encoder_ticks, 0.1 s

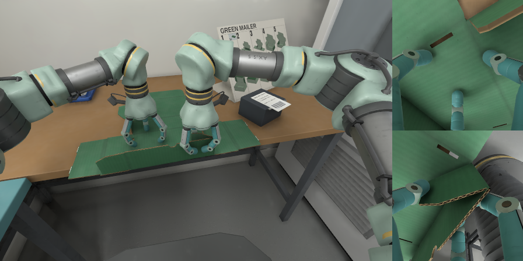R joints 103 25 -89 100 -115 115 34, 473 -83 47, 0 0 -100, -100 -7 0, 37, tips 0 -48 146, 13 9 143, -12 9 144. L joints 98 14 -91 70 -121 115 22, 580 65 18, 0 0 -100, 100 7 0, 74, tips 0 45 147, 39 -23 146, -39 -23 147. Torso joints 174. Base. Camera 108 -15 402, 77 -13 -62, -17 -99 0
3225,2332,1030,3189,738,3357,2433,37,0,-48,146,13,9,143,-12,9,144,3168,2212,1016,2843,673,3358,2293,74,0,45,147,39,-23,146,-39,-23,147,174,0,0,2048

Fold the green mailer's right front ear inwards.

3228,2331,1030,3185,740,3359,2429,11,0,-28,142,-5,-2,130,6,-3,131,3155,2215,1015,2856,665,3346,2305,77,0,45,147,39,-24,148,-41,-28,148,174,0,0,2048
